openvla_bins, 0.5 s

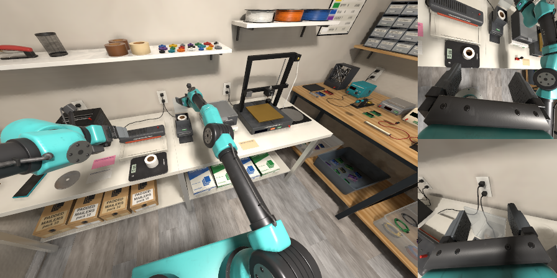R -198 -302 1024, -68 -39 62, 73 -47 50, 74. L -346 -4 497, 16 -3 99, 93 -32 -16, 94. Camera 725, 0 -72 -70

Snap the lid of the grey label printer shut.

131 145 108 116 126 110 200 128 128 128 128 128 128 255
